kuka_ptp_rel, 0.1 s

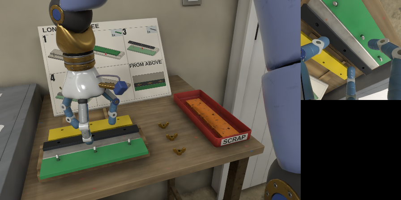R joints 30 32 46 108 -28 52 -63, 491 48 87, -1 1 -100, -5 100 1, 76, tips 0 -53 146, 38 22 145, -36 21 143. Torso joints 530. Base. Camera 57 170 381, 74 -49 -46, -57 -82 -2

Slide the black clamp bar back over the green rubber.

PTP_REL {A1 0.98, A2 1.47, A3 1.92, A4 -0.42, A5 -2.62, A6 0.81, A7 -9.43}
GRIP(58.5)
SET_thumb({thumb_x 0.0, thumb_y 3.6, thumb_z -1.5})
SET_index({index_x -3.0, index_y -1.6, index_z -3.2})
